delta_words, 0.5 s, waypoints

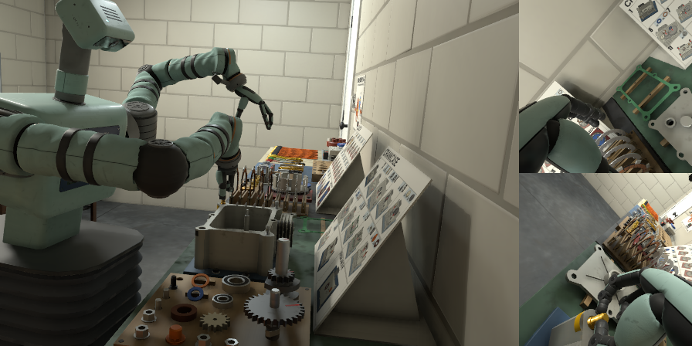R -70 278 1109, 0 100 -1, 16 2 99, 0, tips 13 28 90, 20 44 91, 6 37 55. L -16 110 1352, 0 100 0, -99 0 12, 81, tips 13 10 103, 18 -89 104, 3 -90 105. Camera 1241, 1 18 98, 100 -6 0

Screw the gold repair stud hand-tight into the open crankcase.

R left 1 down 1 near 3 cw 64t504508496i497492495m500501498 L away 1 tipaway 0
